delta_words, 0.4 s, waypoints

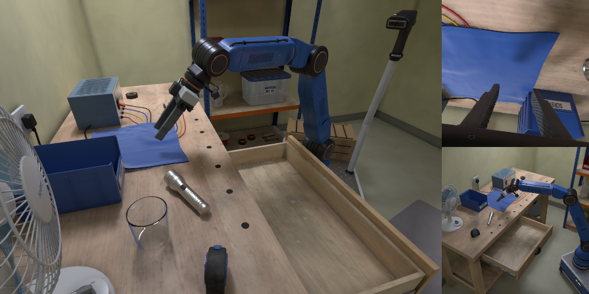R -199 348 663, -62 77 -18, 27 0 -96, 60. Camera 1324, -1 53 85, 100 1 0

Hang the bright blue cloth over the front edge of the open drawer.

R left 33 down 67 near 23 tipaway 0
